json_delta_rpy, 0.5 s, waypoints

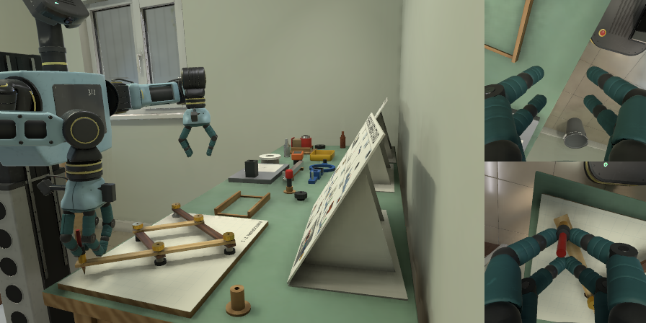R 326 -311 56, -5 -2 -100, -8 100 -1, 8, tips 18 -14 130, 19 10 129, -19 5 131, -19 -5 131. L 376 177 149, 0 -1 -100, -97 -25 0, 44, tips 18 30 131, 19 -30 131, -19 -30 131, -19 30 131. Base. Camera 743 -838 326, -22 96 -20, 98 21 -5

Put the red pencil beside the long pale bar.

{"right": {"position": {"x": 0.7, "y": -0.5, "z": -3.5}, "rotation": {"roll": -0.1, "pitch": 0.0, "yaw": 0.0}, "grip": 0.00, "thumb": {"thumb_x": 0.0, "thumb_y": 21.6, "thumb_z": -10.5}, "index": {"index_x": 0.0, "index_y": -32.1, "index_z": -21.6}, "middle": {"middle_x": 0.0, "middle_y": -33.1, "middle_z": -24.5}, "ring": {"ring_x": 0.0, "ring_y": 34.1, "ring_z": -25.5}}, "left": {"position": {"x": -0.3, "y": 0.0, "z": 0.1}, "thumb": {"thumb_x": 0.0, "thumb_y": -0.5, "thumb_z": 0.0}, "middle": {"middle_x": 0.0, "middle_y": 0.5, "middle_z": 0.0}, "ring": {"ring_x": 0.0, "ring_y": -0.3, "ring_z": 0.0}}}
